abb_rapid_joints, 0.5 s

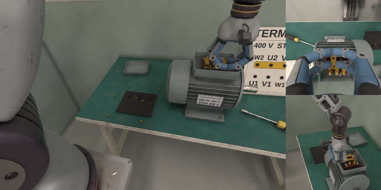R joints 39 30 104 0 46 -130, 685 -342 258, 0 1 -100, -2 100 1, 0, tips 18 -8 130, 18 5 130, -18 12 130, -18 -12 130. Torso joints 455. Base. Camera 225 -214 535, 70 23 -68, 25 -96 -7
MoveAbsJ [39.0,30.1,103.7,0.4,46.5,-130.4], vmax, fine, tool0;
g_MoveTo 0.0;
Set_thumb [18.4,-7.9,129.9];
Set_index [18.4,4.5,130.0];
Set_middle [-18.4,12.3,130.2];
Set_ring [-18.4,-12.4,130.2];
Set_torso [455.0];
Set_base [0.0,0.0,0.0];

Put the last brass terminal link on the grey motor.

MoveAbsJ [39.7,31.8,100.9,0.5,47.8,-129.8], vmax, fine, tool0;
g_MoveTo 0.3;
Set_thumb [18.4,-6.1,128.6];
Set_index [18.4,1.8,128.6];
Set_middle [-18.4,8.4,128.2];
Set_ring [-18.4,-8.5,128.2];
Set_base [-0.2,0.0,0.0];
